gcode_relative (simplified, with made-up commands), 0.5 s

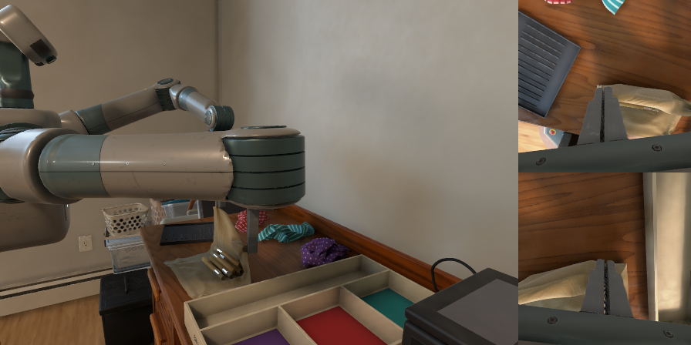R 525 -258 95, 0 0 -100, -34 -94 0, 3. L 527 -59 161, 0 0 -100, 34 -94 0, 1. Base. Camera 158 -876 423, 52 84 -18, 85 -52 2

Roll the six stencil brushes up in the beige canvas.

T1 G91 G1 X-18.7 Y0.2 Z17.6 A0.0 B0.0 C0.0 S5.9
T2 G91 G1 X-11.2 Y-0.9 Z10.1 A0.0 B0.0 C0.0 S0.0
